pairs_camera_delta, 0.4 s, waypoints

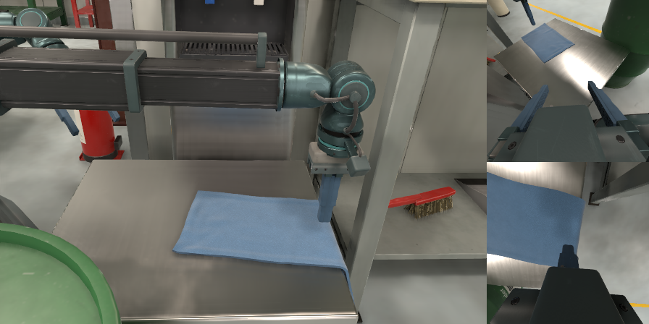R 145 94 682, -4 85 52, 100 1 6, 0. L -304 -82 781, 55 83 -10, -67 37 -64, 80. Camera 909, 3 -85 -52

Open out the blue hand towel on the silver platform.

R: position x=-28 y=-3 z=+3 rotation rx=+0.2 ry=+1.3 rz=+0.5 grip=+40 | L: position x=+0 y=+0 z=+0 rotation rx=+0.1 ry=+0.0 rz=+0.1
